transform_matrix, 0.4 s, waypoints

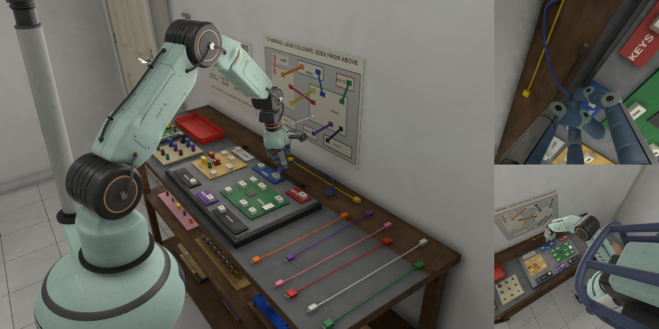R 582 177 75, 20 1 -98, -98 0 -20, 12, tips 0 28 100, 7 -1 142, -7 -1 142. Base. Camera -118 -802 758, 43 76 -49, 84 -53 -8
matrix: 0.001 -0.979 0.203 0.582 -1.000 0.001 0.010 0.177 -0.010 -0.203 -0.979 0.075; gripper: 0.012; thumb: 0.000 0.028 0.100; index: 0.007 -0.001 0.142; middle: -0.007 -0.001 0.142
base: 0.000 0.000 0.000

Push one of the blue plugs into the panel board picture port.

matrix: -0.016 -0.975 0.223 0.581 -0.999 0.006 -0.045 0.176 0.043 -0.224 -0.974 0.082; gripper: 0.010; thumb: 0.000 0.028 0.101; index: -0.005 -0.002 0.136; middle: 0.004 -0.003 0.136
